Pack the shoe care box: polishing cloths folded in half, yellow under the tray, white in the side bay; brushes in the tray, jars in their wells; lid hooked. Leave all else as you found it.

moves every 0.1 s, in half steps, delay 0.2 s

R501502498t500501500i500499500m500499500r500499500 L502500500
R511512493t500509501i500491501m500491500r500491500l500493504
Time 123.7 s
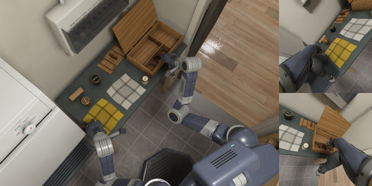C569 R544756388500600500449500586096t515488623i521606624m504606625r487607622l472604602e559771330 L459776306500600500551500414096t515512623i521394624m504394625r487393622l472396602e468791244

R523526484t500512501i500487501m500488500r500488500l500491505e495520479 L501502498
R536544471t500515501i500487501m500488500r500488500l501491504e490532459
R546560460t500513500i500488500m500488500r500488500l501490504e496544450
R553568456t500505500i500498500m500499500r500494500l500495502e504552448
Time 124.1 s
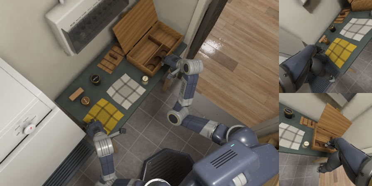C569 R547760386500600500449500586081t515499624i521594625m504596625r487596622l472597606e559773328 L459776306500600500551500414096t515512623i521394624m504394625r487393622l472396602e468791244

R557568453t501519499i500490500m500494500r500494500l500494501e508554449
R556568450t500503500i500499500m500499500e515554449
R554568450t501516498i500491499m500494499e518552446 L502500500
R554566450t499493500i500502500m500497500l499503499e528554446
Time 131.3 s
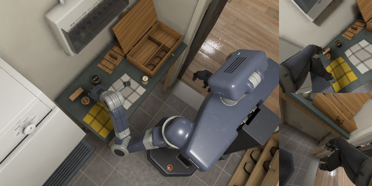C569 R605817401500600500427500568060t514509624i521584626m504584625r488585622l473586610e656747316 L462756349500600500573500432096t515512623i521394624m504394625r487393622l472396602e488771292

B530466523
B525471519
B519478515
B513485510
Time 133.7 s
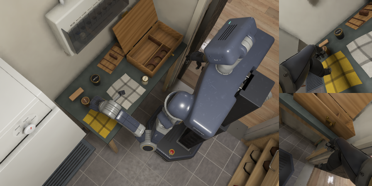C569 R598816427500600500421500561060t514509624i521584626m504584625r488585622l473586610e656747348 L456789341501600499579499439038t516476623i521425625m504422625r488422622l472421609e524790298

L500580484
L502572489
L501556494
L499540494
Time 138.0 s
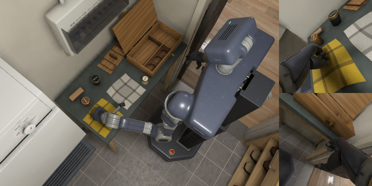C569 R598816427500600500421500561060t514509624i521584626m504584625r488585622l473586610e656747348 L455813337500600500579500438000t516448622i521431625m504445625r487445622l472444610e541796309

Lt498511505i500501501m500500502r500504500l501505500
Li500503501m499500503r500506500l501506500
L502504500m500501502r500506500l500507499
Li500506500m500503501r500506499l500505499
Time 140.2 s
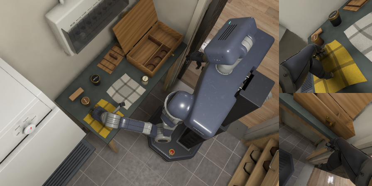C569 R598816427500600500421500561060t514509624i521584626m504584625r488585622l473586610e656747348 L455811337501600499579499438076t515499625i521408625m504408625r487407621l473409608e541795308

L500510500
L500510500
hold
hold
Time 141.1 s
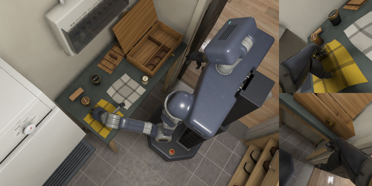C569 R598816427500600500421500562060t514509624i521584626m504584625r488585622l473586610e656747348 L455813337500600500579500438071t515495625i521411625m504408625r487411621l473413610e541796309

Lt500490498i500512499m500511500r500510500l499507499
Lt499523502i501488500m500495501r500496500l499494498
Lt499526502i500482500m500491501r500491500l499489499
Lt499520501i500480500m500490501
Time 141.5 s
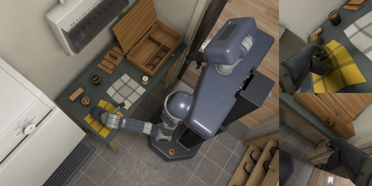C569 R598816427500600500421500562060t514509624i521584626m504584625r488585622l473586610e656747348 L455813337500600500579500438032t516470622i521426625m504422624r487422621l473421610e541796309

Li500487499m500493500
Lt500498500i500501500m500498501r500503500l501503501
L500504502t500497500i500508501
Li500509501
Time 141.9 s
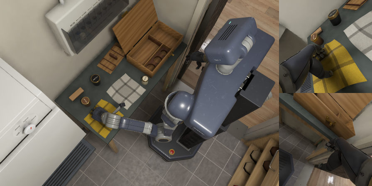C569 R598816427500600500421500561060t514509624i521584626m504584625r488585622l473586610e656747348 L455813337500600500579499439069t515494624i521406625m504415625r487412621l472409609e541796309

Li500506500m500499501l500501500
Li500504500
hold
Lm501499501
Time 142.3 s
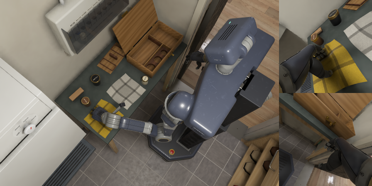C569 R598816427500600500421500561060t514509624i521584626m504584625r488585622l473586610e656747348 L455813337500600500579500439061t515491624i521414625m504415625r487415621l473413610e541796309

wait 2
Lt500499500m501500500r500506500l500506500
Lt500490500i500504500m500503500
Lt500497500i500502500r500502500l500500499
Lt500492500i500505500m500503500r500502500l500502500
Lt501481497i500512499m500508499r500504500l500504500
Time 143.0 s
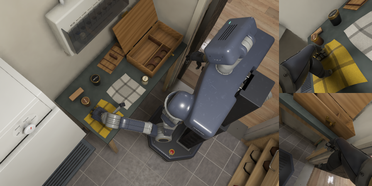C569 R598816427500600500421500562060t514509624i521584626m504584625r488585622l473586610e656747348 L455813337500600500579500439053t515485624i521418626m504416625r487420621l473418609e541796309

Lt500499500i500501500m500501500r500501500l500502500
Lt500508500m500502500r500498500l500497500
Li500496500
Li500496500r500498500l500498500
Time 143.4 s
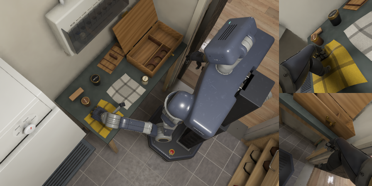C569 R598816427500600500421500562060t514509624i521584626m504584625r488585622l473586610e656747348 L455813337500600500579500439042t515478624i521423625m504420625r487422621l473420609e541796309

hold
Li501496500
R499500502502500501500t501503500i500499500m500499500r500498500l500499499e495500495 L500500498t500502500i501495500m500499500r500498500l500498500
R493494506506500507500t501508500i500497500m500498500l500499499e485498487 L497488495500502500500i501495500
R486486512510500514500t501503500i500499500m500499500l500500499e479498482 L491478488500506500500i500498500
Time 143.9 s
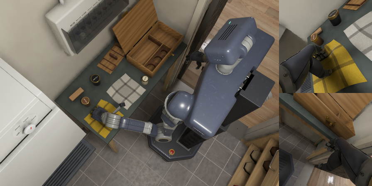C569 R598816427500600500421500561060t514509624i521584626m504584625r488585622l473586610e656747347 L455813337500600500579500438053t515486624i521419625m504419625r487419621l472417609e541796309

R480478519515500521500t500499500i500499500m500499500l499501499e482500486 L484476475500510502500i499501500m500499500
R474472527518500522500l499503498e483504490 L477482464502512501500i499502500
R469466534518500524500l499503498e489510498 L475492457502512501500
R464460539518500524500l499504498e489522505 L473502455500514500500i500501500
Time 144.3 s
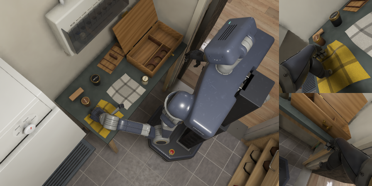C569 R594812431488599509422485561055t515513624i521582626m504583625r488583622l474581611e652748344 L452808333500600500575500434056t515488624i521416625m504418625r487418621l472415609e535794303

R459452545517500521500l499504498e489540513 L474508459500514500500
R454442548514498517500l499504498e489556523 L480510468500512502500
R451436551510496516500l499504498e487576540 L489514482
R445436554509496512500l499504498e488592562 L499514494500502500500
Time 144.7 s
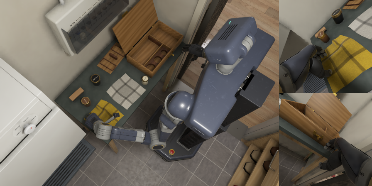C569 R585802440473594522426465557055t515512624i521582626m504583625r488583622l474581611e649756347 L447808324499600501568501427056t515488624i521417625m504418625r487418621l472415609e530791297

R440442558509496510500l499504498 L502510500
R431450556503494505500l499503498e458614607
R421464548497492497500l499503498e447612638
R412474538496490491500l499503498e424600648
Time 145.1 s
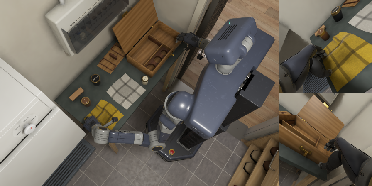C569 R572788452464589526427455552055t515512624i521582626m504583625r488583622l473582611e644778365 L446810322499600501567501426056t515488624i521418625m504418625r487418621l472415609e531791297

R405480523493490487500l499504498e388578632
R403484499491488488500l499504498e376550602
R413490463489486488500l499504498e411524565
R427498435489486490500l499503498
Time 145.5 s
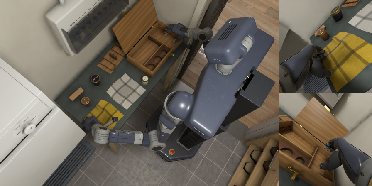C569 R552783459469593519420463548055t515512624i521582626m504583625r488583622l473581611e622795393 L446810323499600501567501426056t515488624i521418625m504418625r487418621l472415609e531791297

R434500421490486492500l499503498
R435502419490486492500l499503498
R433500419490488494500l499504498 L500502500
R433500417490488494500l499504498
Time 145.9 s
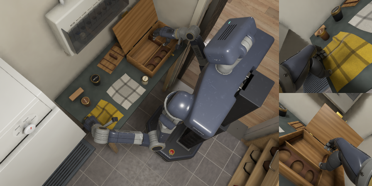C569 R536782444474596508413473542055t515512624i521582626m504583625r488583622l473581611e612797400 L446810322499600501567501426056t515488624i521418625m504418625r487418621l472415609e531791297

R435500417490488494500l499504498
R437500416491490496500l499504498
R436502415491492496500l499504498
R436504415493492496500l499503498
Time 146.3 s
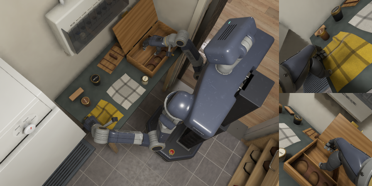C569 R521782426479598499409480536055t515512624i521582626m504583625r488583622l473581611e602796403 L446811322499600501567501426056t515488624i521418625m504418625r487418621l472415609e530791297

R438506414493494496500l499503498
R440510414493496496500l499503498
R442514413495496497500l499504498
R444518413495496497500l499504498
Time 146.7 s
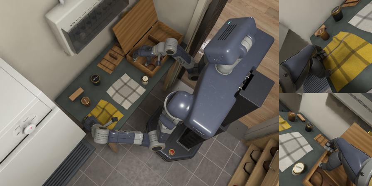C569 R507783407483598493406486533055t515512624i521582626m504583625r488583622l473581611e591794402 L446811322499600501567501426056t515488624i521418625m504418625r487418621l472415609e530791297

R444520413493496498500l499504498
R444522413493496498500l499503498e463484474
R443526415493496498500l499503498
R443530415493496498500l499503498
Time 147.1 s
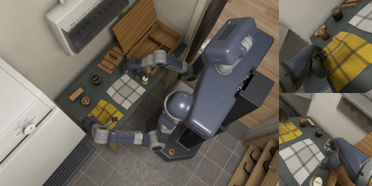C569 R496786391486598489405490531055t515512624i521582626m504583625r488583622l473581611e584791399 L446811322499600501567501426056t515488624i521418625m504418625r487418621l472415609e530791297

R443532417495496497500l499504498
R443536419495496497500l499504498
R445546425l499504498
R450554430498500499500l499504498
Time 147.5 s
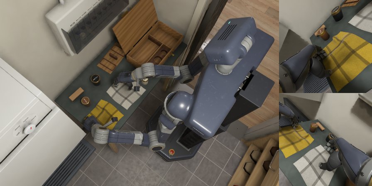C569 R481793370490598484404495528055t515512624i521582626m504583625r488583622l473581611e573785392 L446811322499600501567501426056t515488624i521418625m504418625r487418621l472415609e531791297

R456558437l499503498
R463554447498500500500l499503498
R473544463498500500500l499503498
R484530477l499504498
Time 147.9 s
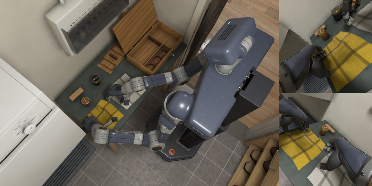C569 R470804355492598483404497527055t515512624i521582626m504583625r488583622l473581611e567780387 L446811322499600501567501426056t515488624i521418625m504418625r487418621l472415609e531791297

R493516489l499504498
Rl499504498
Rl499504498
Rl499504498
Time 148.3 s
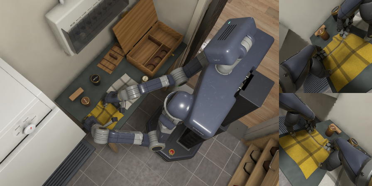C569 R467810350492598482404497527055t515512624i521582626m504583625r488583622l473581611e566779386 L446811322499600501567501426056t515488624i521418625m504418625r487418621l472415609e530791297

Rl499503498
Rl499503498
Rl499503498
R503500503l499504498 L504498501
Rl499504498
Rl499504498
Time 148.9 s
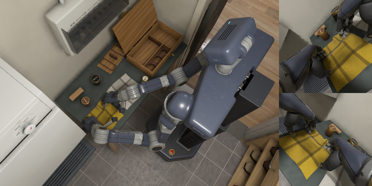C569 R467810350492598482404497527055t515512624i521582626m504583625r488583622l473581611e566779386 L446810322499600501567501426056t515488624i521418625m504418625r487418621l472415609e531791297

Rl499503498
Rl499503498
R501502496l499503498 L500504500
R498504492l499504498 L500506500
R496506491l499504498 L500508500
R496510493l499504498 L500508502
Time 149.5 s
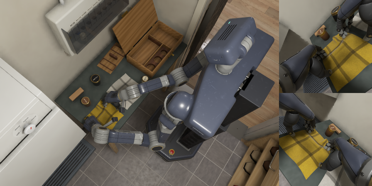C569 R467810350492598482404497527055t515512624i521582626m504583625r488583622l473581611e565778385 L446811322499600501567501426056t515488624i521418625m504418625r487418621l472415609e531791297

R499512496l499504498 L500508502
R501512498l499503498 L502508501
R502510500l499503498 L502506500
Rl499503498 L502504500
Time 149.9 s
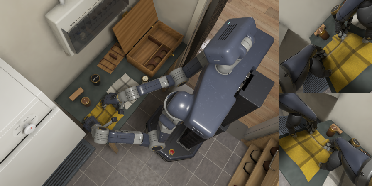C569 R465812349492598482404497527055t515512624i521582626m504583625r488583622l473582611e565778385 L445812323499600501567501426056t515488624i521418625m504418625r487418621l472415609e531792298

Rl499504498
Rl499504498
Rl499504498
Rl499504498 Lt500501500
Rl499504498 Lt500501501
Rl500503498
R504504499l500503498 Lm500500501
Rl499503498
Rl499504498 Lt499502500
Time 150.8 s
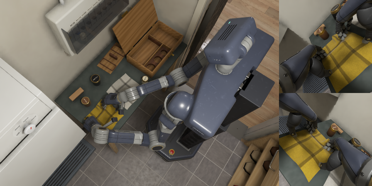C569 R465812348492598482404497527055t515512624i521582626m504583625r488583622l473581611e565778385 L445813323499600501567501426055t515488625i521418625m504418625r487418621l472415609e531792298

Rl499504498
Rt500505500i500495500m500495500r500495500l499504498 L504504499t500497500i500505500m500506500r500505500l500504500
R507504496l499497498 L509504496
R511504493t500505500i500495500r500495500 L511504493t500496499i500505500r500505500l500504500
R511504493m500495500r500497500 Lt500496499i500503500l500503500
Rt501510498i500494499m500497499r500494500l500497499 Lt501490499i500506500m500505499r500506500l500507500
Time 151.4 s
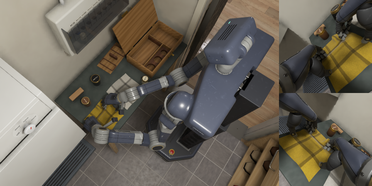C569 R466812348491598482404497527049t515515624i521578626m504581625r488579622l473579611e566778385 L446813322499600501567501426049t515485625i521422625m504421626r487422621l472419609e532792298

Rt502524495i500487498m500493499r500494500l500496500 Lt502476495i500513498m500509498
Rt502529492i500484496m500491498r500495500l500496500 L504502499t502472492i500516496m500512497r500505500l500506500
Rt499490502i500505501m500499501r500500499l500503500 Lt501485496i500509498m500509498r500506500l500506500
Rt498486504i500505502m500499501r500495500l500498500 L504500499t499513504i500495502m500501501r500502500l500502500
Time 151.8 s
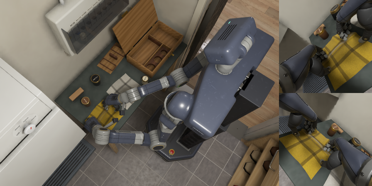C569 R467812348491598482404497527031t516527623i521570625m504577625r488576622l473576609e566779385 L446813322499600501567501426031t516473623i521429625m504425625r487427621l472425609e532792298

R507502496t499489504m500501501r500492500l500494500 L507500496t498515506i500494503m500497502r500505500l500505500
R511502493t500506499i500496499m500499500 L509500494t499514504i500494502m500498502r500498500l500499500
R511504495t500500501i500499500m500499500r500496499l500498500 L507502496
Rt500503500i500498500m500498500r500495499l500498500 Li500498500
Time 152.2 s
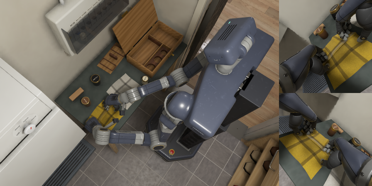C569 R467812347492598483404497527031t515525624i521570625m504573625r488573622l473573609e566779385 L447813321499600501567501426023t515470623i521434625m504431625r487432622l472430609e533792298

Rt500495501i500501501m500497501r500499500l500502500 Lt500503501
Rm500497500 Lm500502500
Ri500501500m500496500r500502500
hold
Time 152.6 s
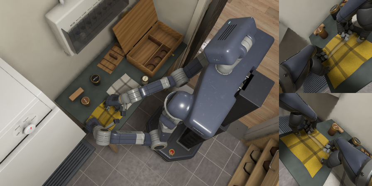C569 R468812347492598482404497527028t515527624i521569626m504572626r488568622l472570609e567779385 L448813321499600501567501426030t515475624i521430625m504429626r487430622l472429609e533792299

R502504500t500497500i500503500m500499500r500504500l500503500 Lt500506500i500497500m500499499r500497500l500496500
R499504502t500493500i500507500m500504500r500507500l500507500 L499504502t500511500i500493500m500494499r500493500l500492500
R494504508m500505500l500507500 L493502506t500512500i500494500m501492499
R494504508t500495500i500504500m500506500r500504500 L493502506t500512500m500495500
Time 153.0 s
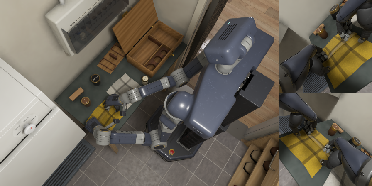C569 R468812347492598483404497527033t515523625i521571625m504571625r488572622l472573609e567779385 L447813321499600501567501426032t515476624i521429625m504429625r487428622l472426609e533792299

Rt499496500m499506500
Rm499506501r500502500
Lt500501500m500499500r500502500l500502500
Rt499495500i500503500m500506501r500505500l500503500 Lt500496500i500501500m500500501r500505500l500505500
